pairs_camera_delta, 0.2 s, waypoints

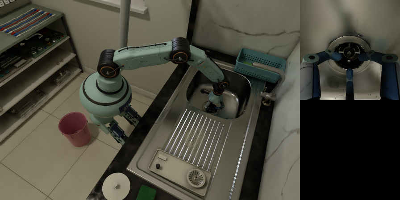R 420 49 1337, 1 64 77, 85 -41 33, 44, tips 0 -30 132, 25 15 132, -26 14 132. Base. Camera 1714, -1 -64 -77

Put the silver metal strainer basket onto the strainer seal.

position x=+0 y=-24 z=-28 grip=+1 thumb thumb_x=+0 thumb_y=+0 thumb_z=+0 index index_x=+0 index_y=+0 index_z=+0 middle middle_x=+0 middle_y=-1 middle_z=+0 | base forward=+0 left=+0 turn_left=+0.0
